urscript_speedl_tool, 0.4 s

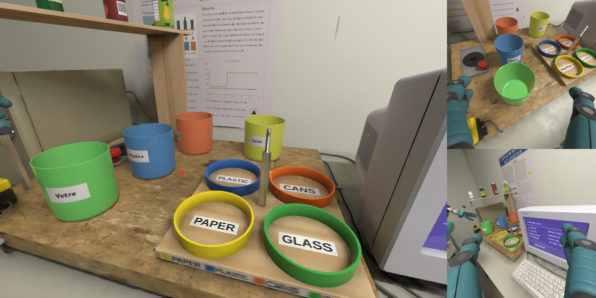R 416 -23 -59, -45 7 89, 89 14 44, 126, tips 0 -75 146, 12 74 147, -12 74 147. L -329 72 291, 55 62 56, 72 -1 -69, 126, tips 0 86 139, 12 -86 139, -12 -86 139. Base. Head 30 23. Camera 281, 0 39 92, 100 0 0

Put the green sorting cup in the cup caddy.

speedl(in_tool([0.000, 0.000, 0.000, 0.00, 0.00, 0.00]), a=5) # right
rq_move(0) # right
set_thumb([0.000, 0.000, 0.000]) # right
set_index([0.000, 0.000, 0.000]) # right
set_middle([0.000, 0.000, 0.000]) # right
speedl(in_tool([-0.040, -0.022, 0.099, 0.24, -0.06, -0.19]), a=5) # left
rq_move(0) # left
set_thumb([0.000, -0.017, 0.009]) # left
set_index([0.000, 0.016, 0.006]) # left
set_middle([0.000, 0.016, 0.006]) # left
set_base([0.000, 0.000, 0.000])
set_head([0.00, 0.00])
